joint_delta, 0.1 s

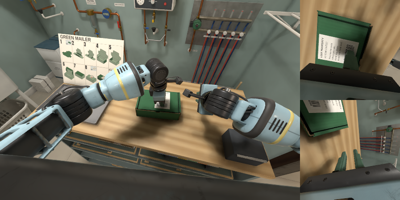R joints 70 42 -69 121 22 -85 -19, 525 -177 1002, 75 -2 -67, 67 -1 75, 22. L joints 80 9 -70 76 66 -88 -31, 518 -15 941, 5 -18 -98, -100 2 -6, 0. Torso joints 494. Base. Head 6 49. Camera 122 8 1415, 66 7 -75, 10 -100 0

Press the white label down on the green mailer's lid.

R501500500502500498500500 L509501506510508484507501 B500500500
